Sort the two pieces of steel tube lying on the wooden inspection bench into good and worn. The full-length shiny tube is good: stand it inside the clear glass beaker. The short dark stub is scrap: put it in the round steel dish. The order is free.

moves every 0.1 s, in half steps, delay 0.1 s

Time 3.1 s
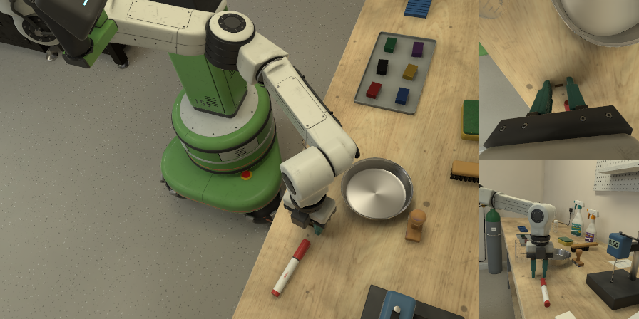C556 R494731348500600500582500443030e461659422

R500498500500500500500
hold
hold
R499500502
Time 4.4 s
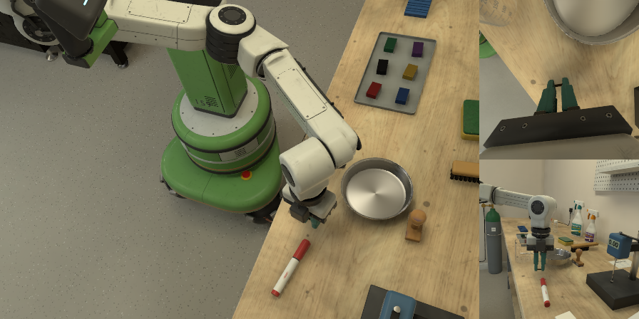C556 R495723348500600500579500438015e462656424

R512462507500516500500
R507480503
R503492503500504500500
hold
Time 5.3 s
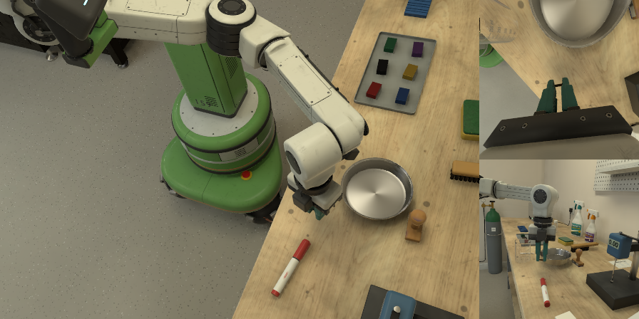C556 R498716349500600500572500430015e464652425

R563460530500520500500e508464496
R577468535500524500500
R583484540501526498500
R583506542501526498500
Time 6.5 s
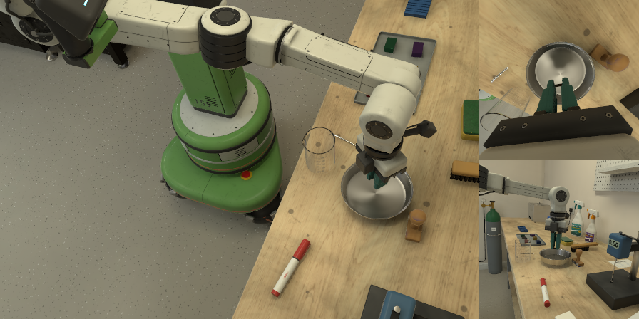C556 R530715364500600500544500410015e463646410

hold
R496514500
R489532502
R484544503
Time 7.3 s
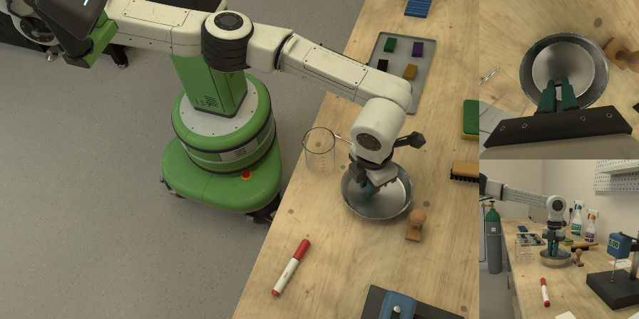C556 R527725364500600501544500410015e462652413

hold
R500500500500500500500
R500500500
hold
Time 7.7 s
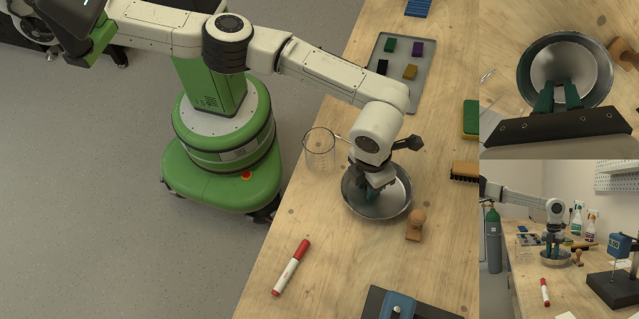C556 R527727364500600500544500410024e462653414

hold
hold
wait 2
R500476500
R501452503501504498500
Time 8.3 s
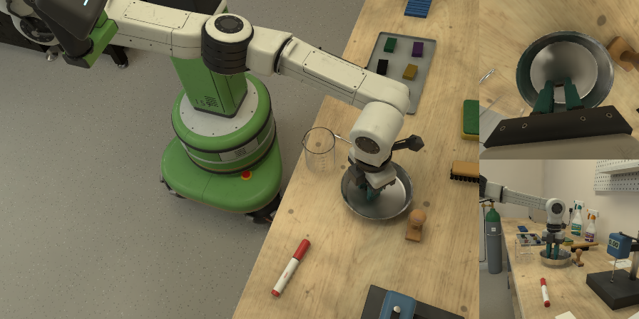C556 R527727364500600500544500410024e462653413

R510440519503520491500e514468548
R516448536507536481500e513468575
R518464549509544476500e510476589
R519480552507548470500
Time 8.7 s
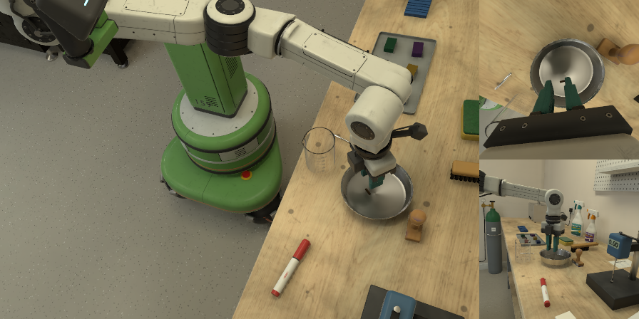C556 R529717368508600502532500405024e464647423

R518488554505550470500
R515488557502548467500
R512490560499544463500
R507490562496540460500
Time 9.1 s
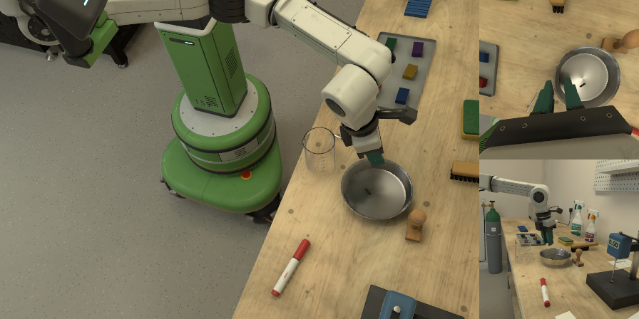C556 R532713379531595499497500400024e464646445

R501488566492534454500e455506633
R491488571488530453500e441510634
R479494569486532456500
R465502560484538462500
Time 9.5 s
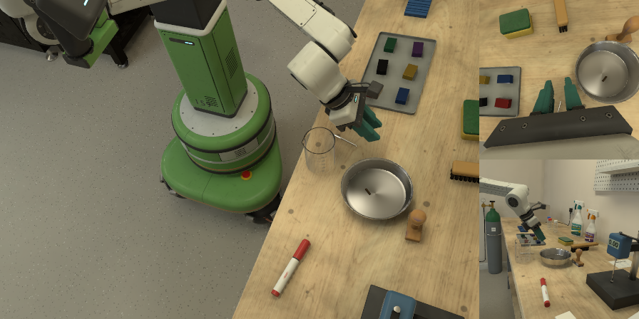C556 R533711393557580483471500404024e455647472

R453510545484546468500e427502599
R446518529486550475500e458442567
R444524520489552483500e501388522
R445526516491550490500
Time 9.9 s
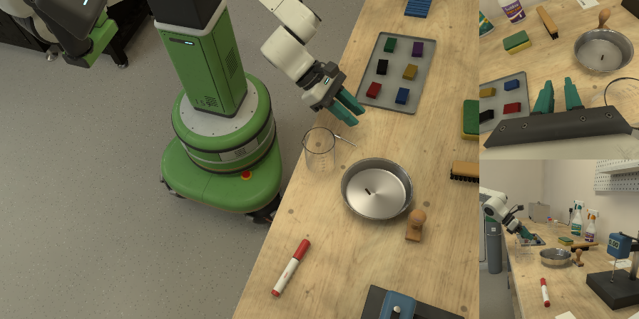C556 R524713403565562455442500418024e442646493

R456518514493542495500
R469512508496530499500
R482506502498516499500
R492502499500506500500
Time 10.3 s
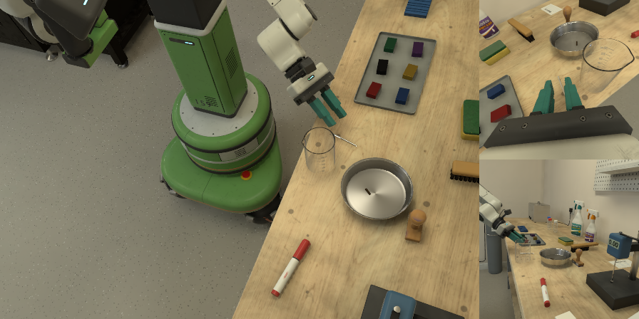C556 R514717406551556434421500439024e447625488

hold
hold
hold
R500498500
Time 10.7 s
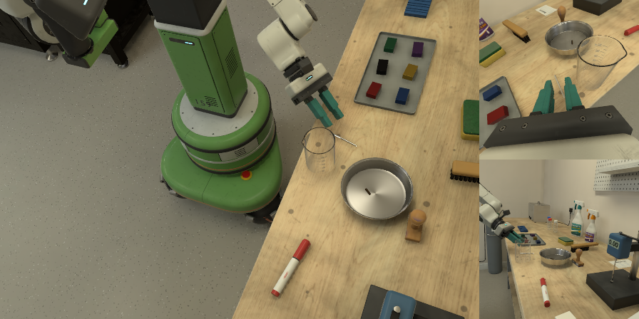C556 R513718406549556433419500441024e447624488

hold
R501510498
R505534493
R505552491
R503552493
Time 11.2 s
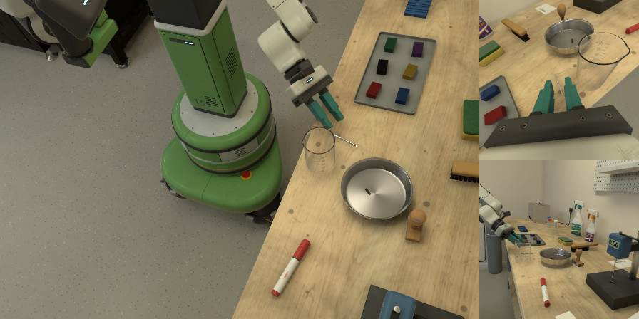C556 R513722405549556433419500441024e448630487

R500538496
R499520497
hold
hold
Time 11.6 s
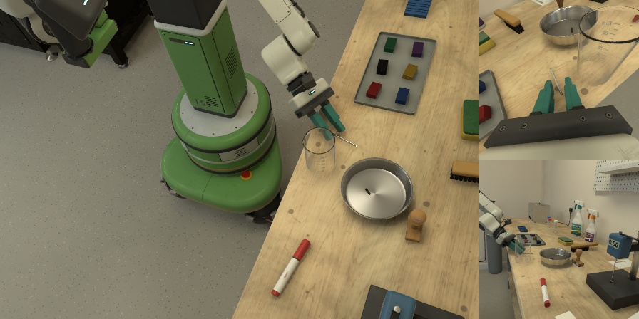C556 R513729404549555433419500441024e449635486

R500502500500502500476
hold
R500502500502500501500
hold
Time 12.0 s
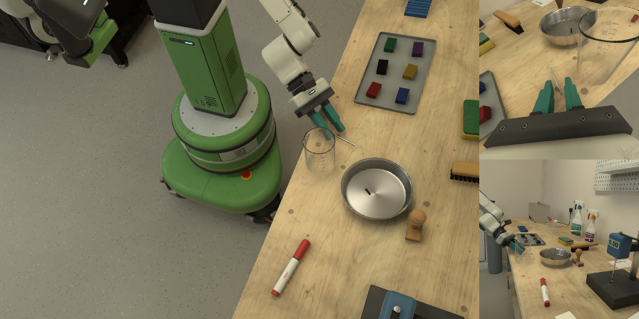C556 R513729404549555432419500442022e449634486

hold
hold
hold
hold
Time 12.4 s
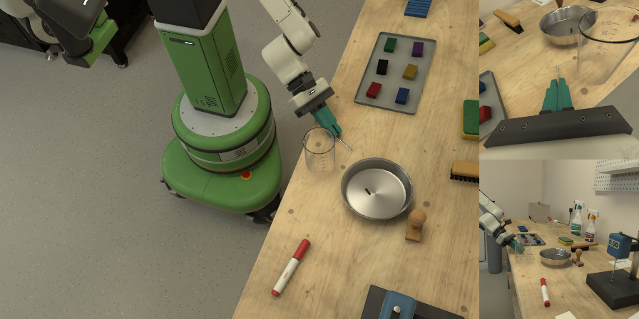C556 R513729404549556433419501442003e449634486

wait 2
R500480500502498501500
R500458500505496504500
R500436496513488511500
R498432493519480518500
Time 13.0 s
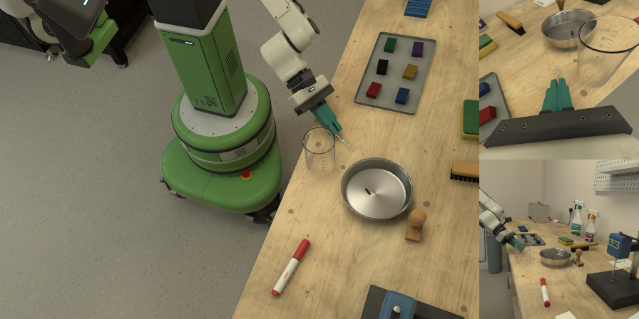C556 R513723404549559436420500440003e449626485

R496442494519480518500
R497460497516484514500
R497480497
hold
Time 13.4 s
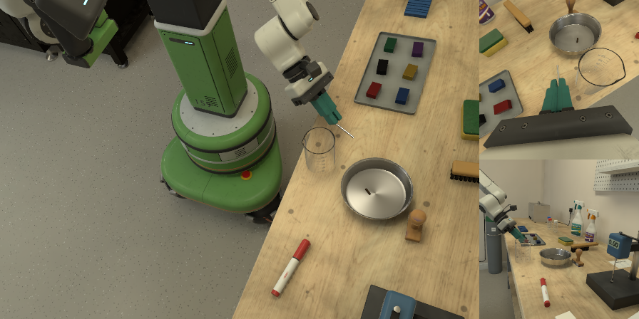C556 R513713403549571449428500430003e451611479

hold
R502500501500500500500
hold
hold
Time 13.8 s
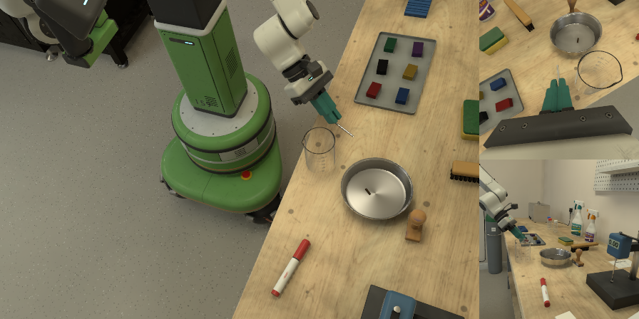C556 R513712403549572450429500430003e451610478

Re497510509
Re494516515
Re493520519
Re492526522
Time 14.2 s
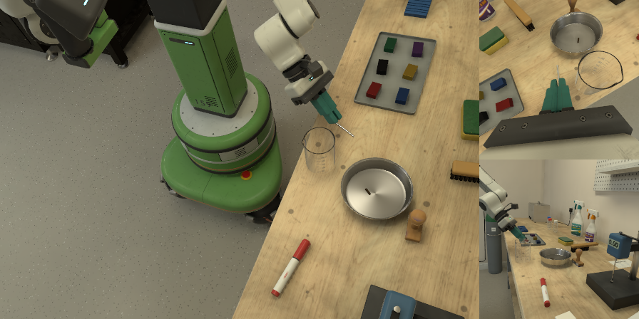C556 R513712403549572451429500430003e451611479

R499494497502500501500e489520524
R498476495504496506500e493490506
R495454490508490512500e499458487
R494432487516486519500e499434474
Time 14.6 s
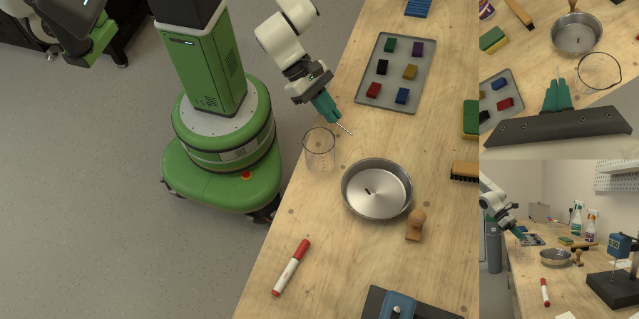C556 R513710403548573452430500429003e449614483

R491420484523482525500e498444476
R488418481525478531500e504462472
R487426478527474536500e516484463
R486446474526472540500e529496445
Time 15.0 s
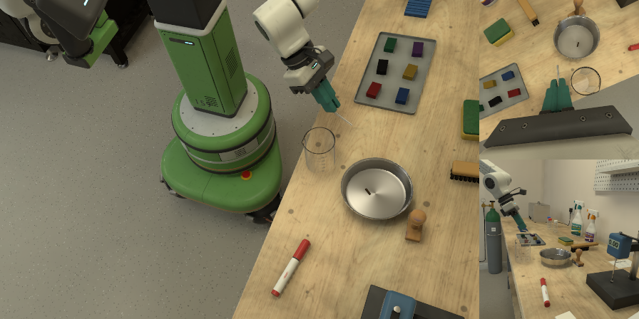C556 R511695400540586470440500420003e449603478

R486468474524472543500e537502430
R486486474523472543500e542522428
R485494471520472544500e540534427
R483500470516472542500
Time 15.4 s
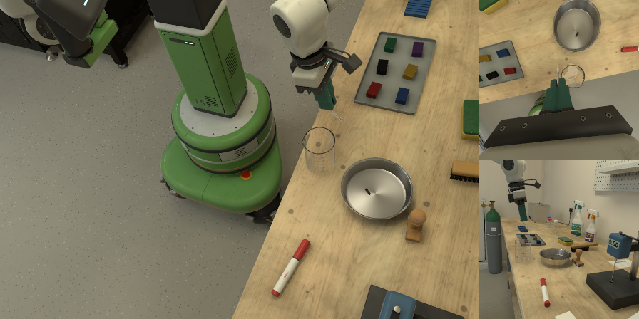C556 R508687394516598492457500410003e456603465

R483500470513476539500
R489500479510482529500
R492502486508488520500
R496500494503494510500
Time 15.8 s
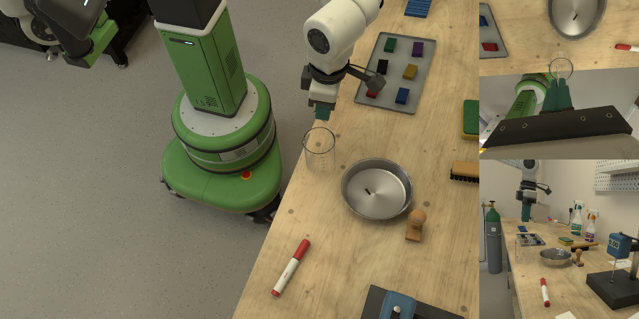C556 R505687388487599503474500403003e463611449

R497502497500498504500
hold
R500500500
hold
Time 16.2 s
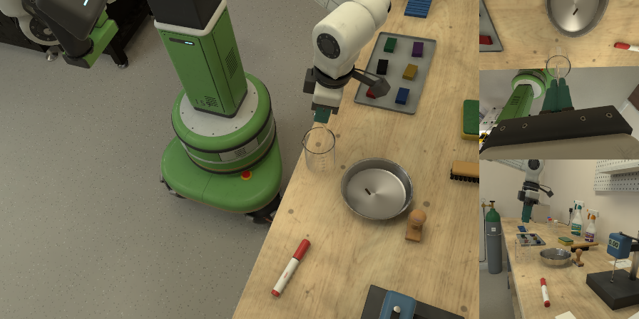C556 R504687387483599504476500403003e463612448

hold
hold
R495518502503500514500
R490540503507500526500
R489564502509500533500e518570445
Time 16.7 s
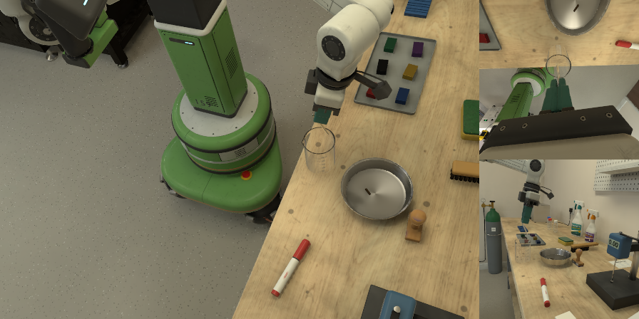C556 R504689388477597505476500403003e463614447

R487578501507500533500e513574443
R490584503505500521500
R495580502
R495562502502500501500
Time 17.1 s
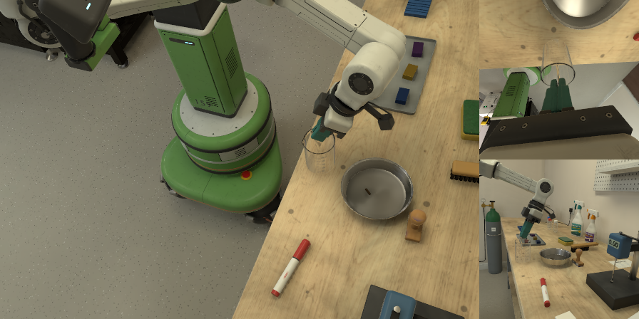C556 R502707388459591510476500403003e466632436

R491550501
R490538503
R490528503
R495514502
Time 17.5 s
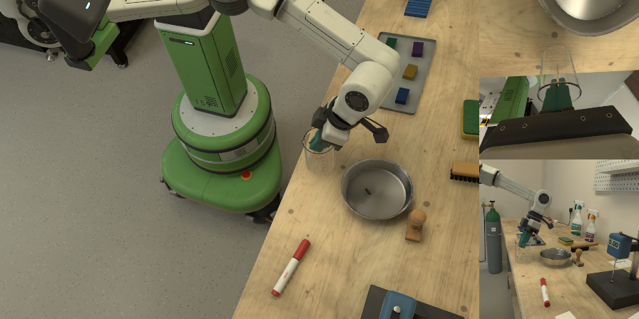C556 R500716389459591511476500403003e466637436

R500504500498500499514
R502500501500500500506
R500500500500500500500
hold
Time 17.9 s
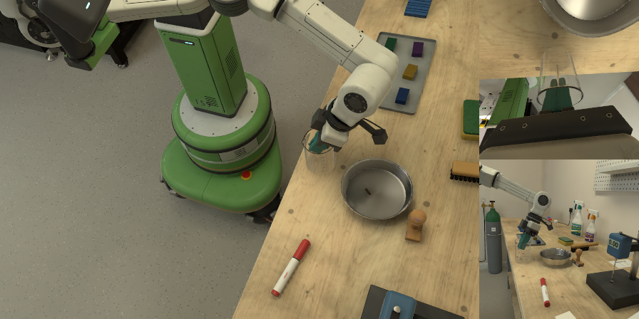C556 R500717389459591510476500403003e466637436

hold
hold
hold
hold
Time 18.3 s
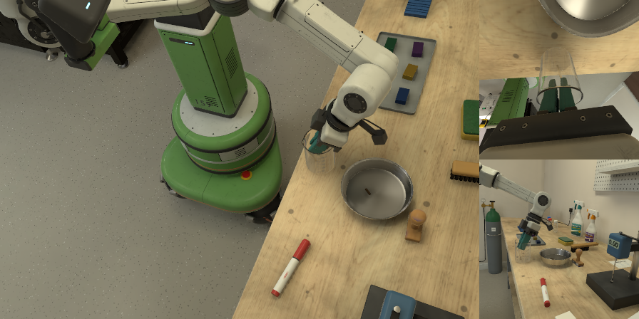C556 R500717389459591510476500403009e466637436

R503484499
R508466496
R508444496
R505430498
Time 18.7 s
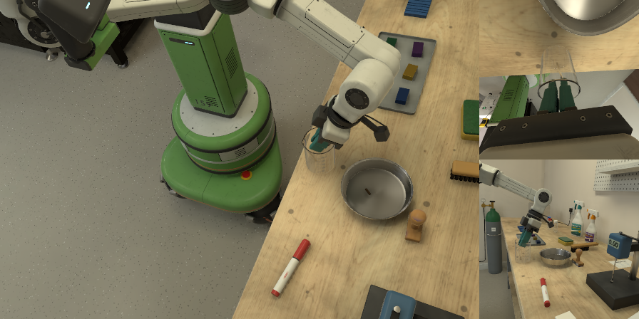C556 R501712388459591510476500403009e466636436

R506416500498500495500e499444515
R511410500497500486540e495428526
R518416498495500473540e487420540
R521430495492500463540e483422547
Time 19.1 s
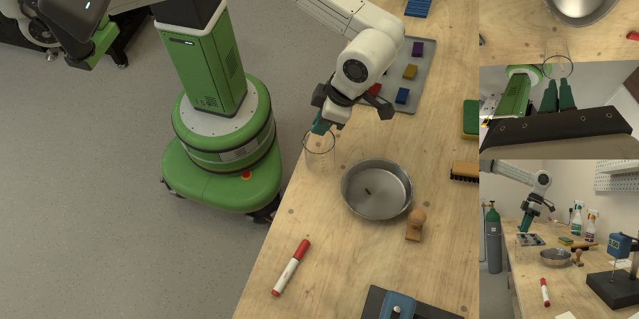C556 R503695388466594509476500403009e466624440

R518448496491500467540
R514464497494500476540
R508482496496500488540
R503494499498500495540
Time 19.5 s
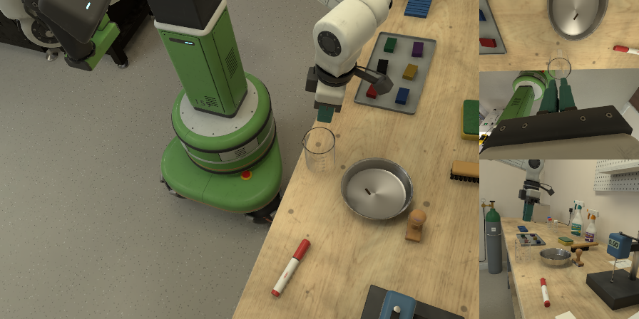C556 R506685387487599504476500403009e463612448

R499498502500500500540
R500498500500500500540
R498500499500500500540
R500500500500500500540
